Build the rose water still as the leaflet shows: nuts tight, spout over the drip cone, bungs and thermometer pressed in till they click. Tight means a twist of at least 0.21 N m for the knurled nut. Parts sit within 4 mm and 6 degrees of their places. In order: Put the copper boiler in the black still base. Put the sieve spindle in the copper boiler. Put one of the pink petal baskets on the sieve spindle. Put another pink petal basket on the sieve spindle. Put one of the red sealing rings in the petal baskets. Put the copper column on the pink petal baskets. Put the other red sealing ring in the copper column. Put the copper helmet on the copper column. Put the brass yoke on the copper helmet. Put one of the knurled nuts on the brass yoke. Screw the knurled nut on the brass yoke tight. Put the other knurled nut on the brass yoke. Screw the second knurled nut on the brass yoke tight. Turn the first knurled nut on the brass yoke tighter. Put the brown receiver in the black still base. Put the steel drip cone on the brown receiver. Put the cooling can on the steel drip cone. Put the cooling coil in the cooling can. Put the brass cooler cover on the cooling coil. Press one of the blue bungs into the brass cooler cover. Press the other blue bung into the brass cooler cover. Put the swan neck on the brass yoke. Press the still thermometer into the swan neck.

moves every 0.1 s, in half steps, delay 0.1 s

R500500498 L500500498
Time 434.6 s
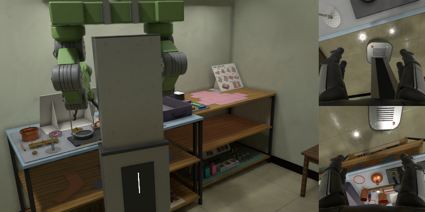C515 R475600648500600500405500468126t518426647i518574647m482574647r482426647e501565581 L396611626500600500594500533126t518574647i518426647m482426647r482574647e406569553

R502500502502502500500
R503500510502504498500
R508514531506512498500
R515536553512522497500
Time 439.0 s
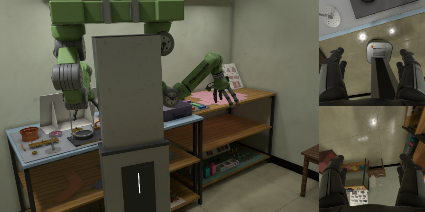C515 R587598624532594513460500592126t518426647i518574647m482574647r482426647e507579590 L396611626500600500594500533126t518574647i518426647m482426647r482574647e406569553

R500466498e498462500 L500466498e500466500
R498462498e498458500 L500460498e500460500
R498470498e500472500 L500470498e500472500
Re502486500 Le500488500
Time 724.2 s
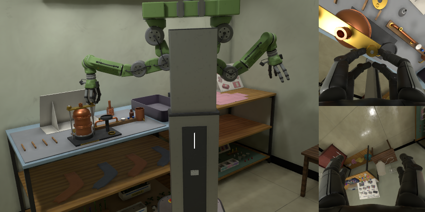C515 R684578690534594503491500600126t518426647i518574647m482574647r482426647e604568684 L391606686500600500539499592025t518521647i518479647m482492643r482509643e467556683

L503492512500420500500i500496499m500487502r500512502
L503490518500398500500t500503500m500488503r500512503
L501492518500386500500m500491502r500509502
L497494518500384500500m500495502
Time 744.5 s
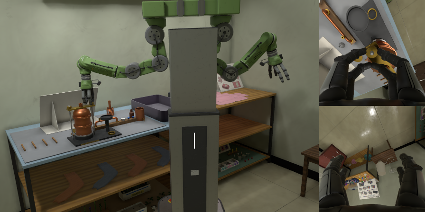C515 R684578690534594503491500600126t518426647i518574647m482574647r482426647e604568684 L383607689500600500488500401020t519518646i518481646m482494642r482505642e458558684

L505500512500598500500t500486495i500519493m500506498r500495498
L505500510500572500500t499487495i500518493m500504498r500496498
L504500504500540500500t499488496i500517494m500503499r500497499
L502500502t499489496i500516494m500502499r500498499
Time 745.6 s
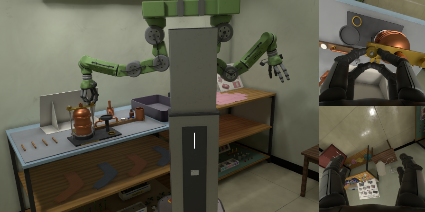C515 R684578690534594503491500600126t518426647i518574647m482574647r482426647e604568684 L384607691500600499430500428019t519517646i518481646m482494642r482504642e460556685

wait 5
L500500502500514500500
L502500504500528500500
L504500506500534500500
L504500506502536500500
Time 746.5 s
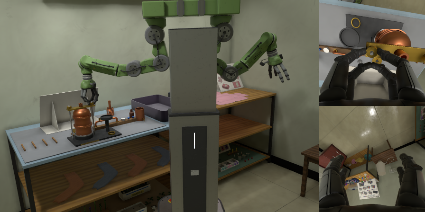C515 R684578690534594503491500600126t518426647i518574647m482574647r482426647e604568684 L384607691500600499422500437019t519517646i518481646m482494642r482504642e460555685

L504500506502536500500
L506500506500536500500
L506500504500534500500
L504500502500534500500
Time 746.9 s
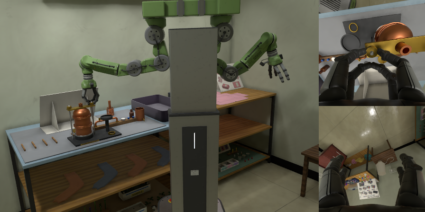C515 R684578690534594503491500600126t518426647i518574647m482574647r482426647e604568684 L385607692500600500409500458019t519517646i518481646m482494642r482504642e461555685

L506500502500534500500
L508500502500536500500
L508500502500536500500e506508500
L508500502500534500500
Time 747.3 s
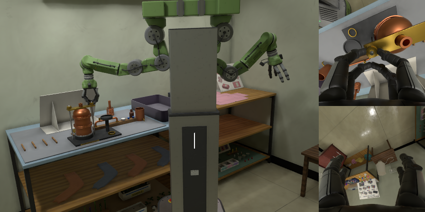C515 R684578690534594503491500600126t518426647i518574647m482574647r482426647e604568684 L386607692500600500402500482019t519517646i518481646m482494642r482504642e462554685

L508500502500534500500
L508500500500534500500
L508500500500534500500e504506500
L506498500500534500500e502508500
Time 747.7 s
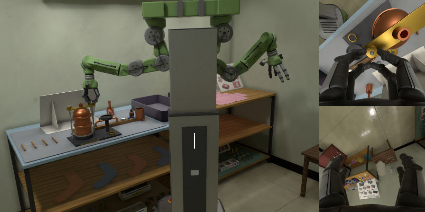C515 R684578690534594503491500600126t518426647i518574647m482574647r482426647e604568684 L387608692500600500400500506019t519517646i518482646m482494642r482504642e463554685

L506500500500534500500
L506500498500534500500
L506500498500534500500
Re500498500 L506500498500534500500e504508498
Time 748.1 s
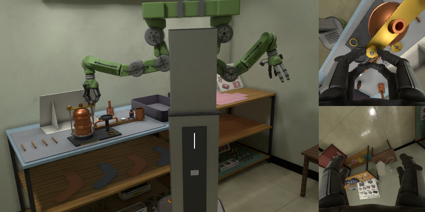C515 R684578690534594503491500600126t518426647i518574647m482574647r482426647e604568684 L388608692500600500405500530019t519517646i518481646m482494642r482504642e464555685

L506500498500534500500
L506500498500534500500
L506500496500534498500
L506500496500534498500
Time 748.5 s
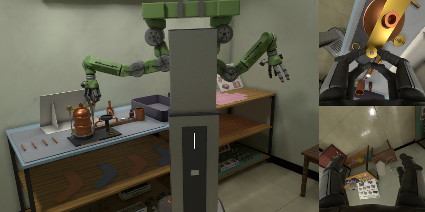C515 R684578690534594503491500600126t518426647i518574647m482574647r482426647e604568684 L389608692499600500415500552019t519517646i518481646m482494642r482504642e465556685

L506500496500534500500
L508500494500534500500
L508500494502534500500
L508500494500534500500
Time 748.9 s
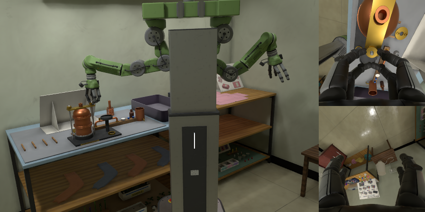C515 R684578690534594503491500600126t518426647i518574647m482574647r482426647e604568684 L390608691500600500430500571019t519517646i518482646m482494642r482504642e466555684

L508498494500534500500
L508498494500534500500
L506498494500534500500
L506498494500534500500
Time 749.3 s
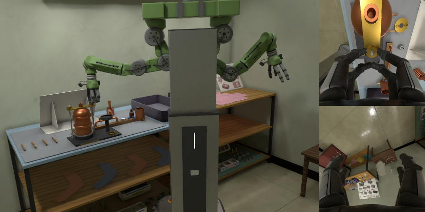C515 R684578690534594503491500600126t518426647i518574647m482574647r482426647e604568684 L391608690500600500449500586019t519517646i518482646m482494642r482504642e467554684

L504498494500534500500
L504498494500534500500
L504500492500534500500
L504500494500534500500
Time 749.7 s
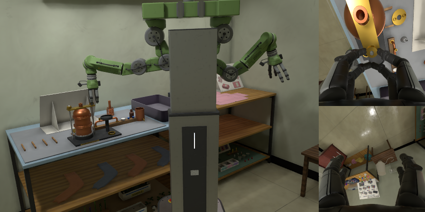C515 R684578690534594503491500600126t518426647i518574647m482574647r482426647e604568684 L391608689500600500472500596019t519517646i518481646m482494642r482504642e468552684

L504500494500534500500
L504500494500534500500
L504500494500534500500
L504500494500532500500
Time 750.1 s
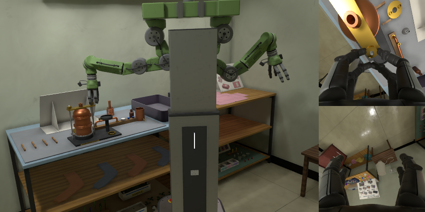C515 R684578690534594503491500600126t518426647i518574647m482574647r482426647e604568684 L391608688500600500496500600019t519517646i518481646m482494642r482504642e468552683

L504500496500520500500
hold
hold
L502500496500508500500e498506500
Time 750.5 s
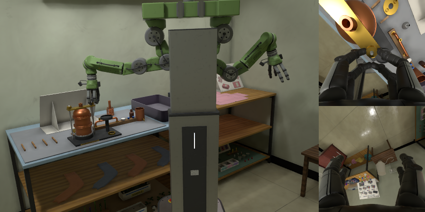C515 R684578690534594503491500600126t518426647i518574647m482574647r482426647e604568684 L391608688500600500508500600019t519517646i518481646m482494642r482504642e468552683

L502500496500516498500e498508500
L504500494500520500500
Re500498500 L504500494500520500500e500508500
L502500494500520500500i501536481
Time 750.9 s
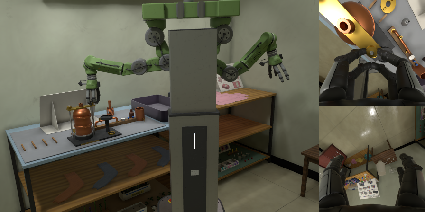C515 R684578690534594503491500600126t518426647i518574647m482574647r482426647e604568684 L391608687499600500518500598019t520517646i518481646m482494642r482504642e468553683

L502500494500518500500i501536481
L502500496500520500500i501536481
L502502496498518500500i502536481
L502502496498512498500i502536481
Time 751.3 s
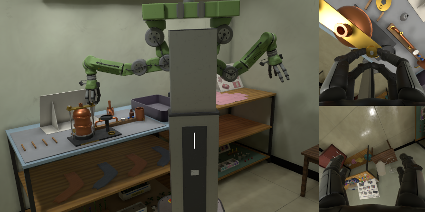C515 R684578690534594503491500600126t518426647i518574647m482574647r482426647e604568684 L391608687500600501531500595019t520517646i518481646m482494642r482504642e468553683

Li502536481
Li502536481
L504502498500500500500i502536481
Li502536481
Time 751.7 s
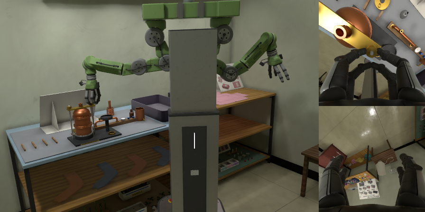C515 R684578690534594503491500600126t518426647i518574647m482574647r482426647e604568684 L391608687500600500535500594019t520517646i518481646m482494642r482504642e468553683

Li502536481
L502498498500500500500i502536481
Li502536481
Li502536481
Lt498474488i502536481
Li502536481
Li503536481
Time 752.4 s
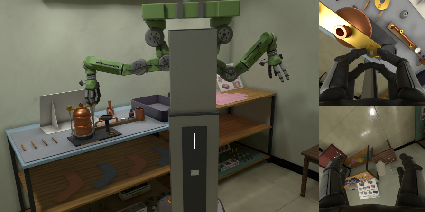C515 R684578690534594503491500600126t518426647i518574647m482574647r482426647e604568684 L391608687500600500535500594019t519517646i518481646m482494642r482504642e468553683

Li503536481
Li503536481
Lt499475488i503535482m500520488r500480488
Lt500488495i501518493m500510495r500490495
Lt500501500i500501500m500501500r500499500
L502500498i500499500m500499500r500501500e498508500
Re500500500 Lt500501500i500499500m500499500r500501500e498514500
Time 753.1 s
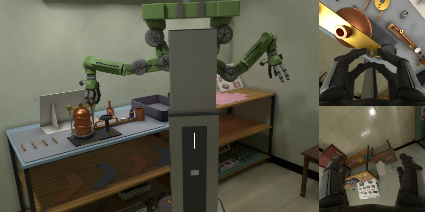C515 R684578690534594503491500600126t518426647i518574647m482574647r482426647e604568684 L391607687500600500535500594022t519519647i518480647m482493643r482505642e468553683

L502500500t500501500i500498500m500498500r500502500
L502496500t500503500i500497500m500497500r500503500
Lt499507500i500493500m500489502r500513502
Lt499505500i500494500m500487503r500515503
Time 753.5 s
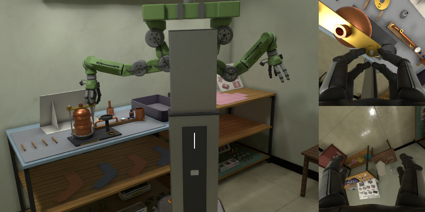C515 R684578690534594503491500600126t518426647i518574647m482574647r482426647e604568684 L391607687500600500535500594028t519521647i518478647m482490643r482508642e468554683

L502500502500486500500i500498500m500488503r500514503
L502498506500464500500i500501500m500492502
L501494510500434500500
L499490514500406500500r500503501
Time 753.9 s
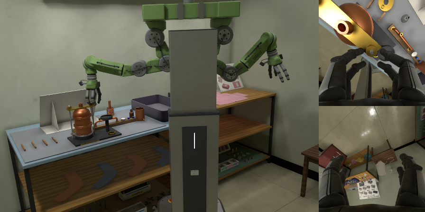C515 R684578690534594503491500600126t518426647i518574647m482574647r482426647e604568684 L392607687500600500518500598035t518526647i518474647m482477646r482523646e468555683

L497490516500388500500r500502501
L495494518500384500500
L491496515500384500500
L487500511500384500500
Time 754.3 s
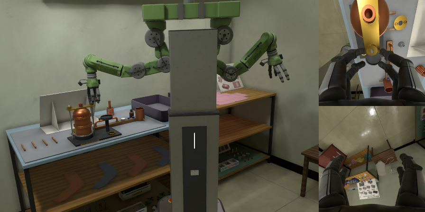C515 R684578690534594503491500600126t518426647i518574647m482574647r482426647e604568684 L391606691500600500444500583035t518526647i518475647m482476646r482525647e466558684

L484500507500384500500
L484500505500384500500
L484498503500384500500
L484500501500384500500
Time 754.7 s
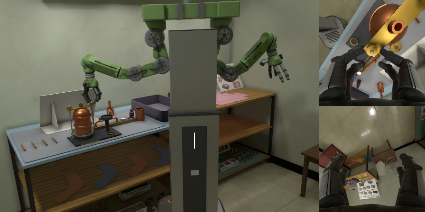C515 R684578690534594503491500600126t518426647i518574647m482574647r482426647e604568684 L388606692500600500401500515035t518526647i518475647m482476646r482525647e462562685

L484500497500384502500m500499501
L485502491500384502500
L487504487500384500500m500499500e488508497
L491508487500384500500e494500496
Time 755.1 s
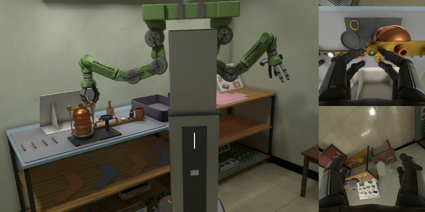C515 R684578690534594503491500600126t518426647i518574647m482574647r482426647e604568684 L384606692500600500422500437035t518526647i518475647m482475647r482525647e458566685

L495506488500398500500
L499506490500420500500
L498502494500452500500
L498500496500478500500
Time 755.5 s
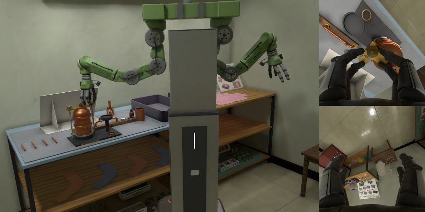C515 R684578690534594503491500600126t518426647i518574647m482574647r482426647e604568684 L383607690500600500477500403035t518526647i518475647m482475646r482524647e456567684

L500498498
hold
Lt500499500i500501500r500499500
Lt500494500i500505500m500505500r500495500
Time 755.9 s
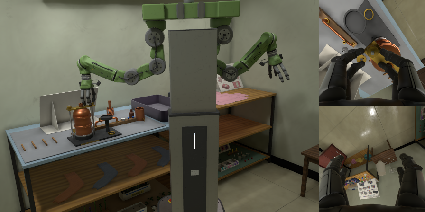C515 R684578690534594503491500600126t518426647i518574647m482574647r482426647e604568684 L383607689500600500483500402035t518526647i518475647m482475646r482525647e456568684

L500498498
L500498496t500494500i500505500r500495500
L500498496500500502500t500494500i500505500m500505500r500495500
L500498498t500494500i500505500m500505500r500495500
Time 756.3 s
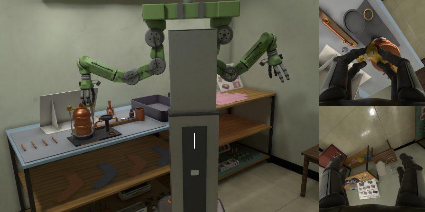C515 R684578690534594503491500600126t518426647i518574647m482574647r482426647e604568684 L383607689500600500482500402024t518519647i518479647m482479646r482520647e456568684

Lt500499499i500501499r500495500
Lm500505500r500495500
Li500501499m500505500r500495500
Lr500495500
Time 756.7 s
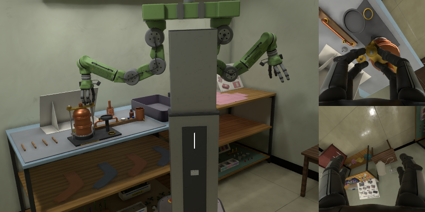C515 R684578690534594503491500600126t518426647i518574647m482574647r482426647e604568684 L383607689500600500482500402024t518519647i518479647m482485646r482514647e456568684

Li500501500m500505500r500495500
Lm500505500r500495500
L500498500m500505500r500495500
Lm500505500r500495500
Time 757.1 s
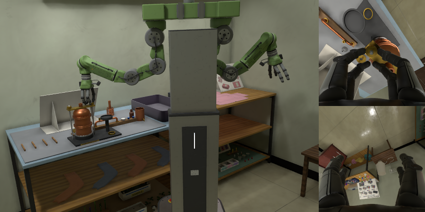C515 R684578690534594503491500600126t518426647i518574647m482574647r482426647e604568684 L383607689500600500482500402024t518519647i518479647m482490647r482508647e456568684

Lm500505500
Lt500494498i500510497m500508496r500491496
Lt500484494i500523491m500520488r500479488
Lt500476489i500534483m500531479r500468478
L502498500500508500500t500476488i500534482m500531479r500468478
L502498504500520500500t500475488i500535482m500531479r500468478
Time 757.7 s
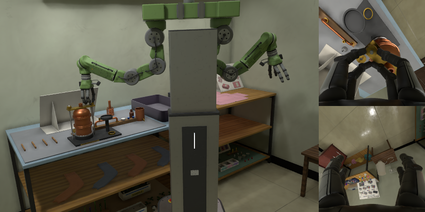C515 R684578690534594503491500600126t518426647i518574647m482574647r482426647e604568684 L382607689500600500482500402020t518517646i518481646m482494645r482505646e456568684

L502498504500526500500t500476488
L504496504500530500500
L504496504500530500500
L504498506500530500500
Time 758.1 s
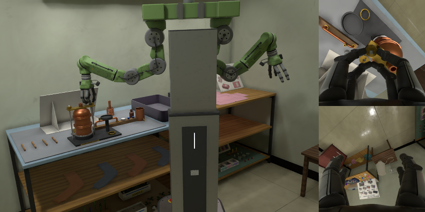C515 R684578690534594503491500600126t518426647i518574647m482574647r482426647e604568684 L383607690500600500467499406019t519516646i518481646m482495645r482504646e456567684

L504498504500526500500
L504498502500518500500
L504498502500512500500
L504498502500510500500
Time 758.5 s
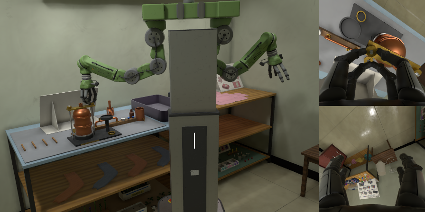C515 R684578690534594503491500600126t518426647i518574647m482574647r482426647e604568684 L383607690499600500451499413019t519517646i518481646m482495645r482504646e456567685

L504498502500510500500
L504498500500512500500
L504498500500512500500
L504498500500510500500
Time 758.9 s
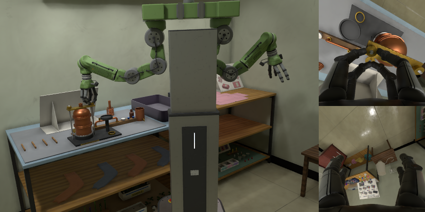C515 R684578690534594503491500600126t518426647i518574647m482574647r482426647e604568684 L383607691499600500445499416019t519517646i518481646m482495645r482504646e457566685

L504498500500510500500
L504498500500512500500
L504498500500512500500
L504498500500510500500
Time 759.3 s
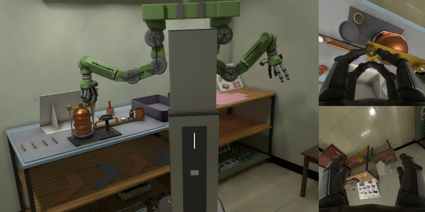C515 R684578690534594503491500600126t518426647i518574647m482574647r482426647e604568684 L383607691499600500439499420019t519517646i518481646m482495645r482504646e457566685

L504498500500510500500
L504498500500512500500
L504498500500512500500i501535482
L504498500500510500500i501535482
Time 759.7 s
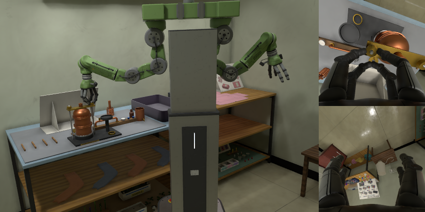C515 R684578690534594503491500600126t518426647i518574647m482574647r482426647e604568684 L383607691499600500434500425019t519517646i518481646m482495645r482504646e457566685

L504498498500510500500i501535482
L504498498500512500500i502535482
L504498498500512500500i502535482
L504498500500512500500i502535482
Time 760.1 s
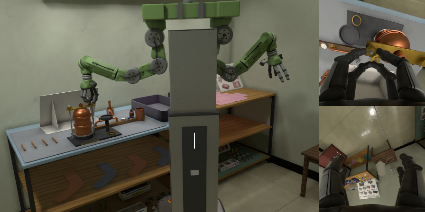C515 R684578690534594503491500600126t518426647i518574647m482574647r482426647e604568684 L384607691499600500429500429019t519517646i518481646m482495645r482504646e458566685

L504498500500510500500i502535482
L504498500500510500500i502535482
L502498500500512500500i502535482
L502498500500512500500i502535482
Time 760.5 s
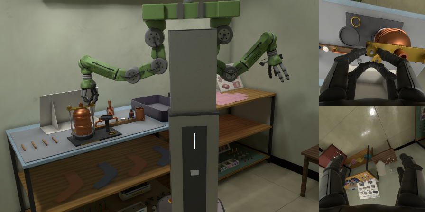C515 R684578690534594503491500600126t518426647i518574647m482574647r482426647e604568684 L384607692499600500425500434019t519517646i518481646m482495645r482504646e458565685

L504498498500512500500i502535482
L502498498500496500500i502535482
Li502535482
Li503535482
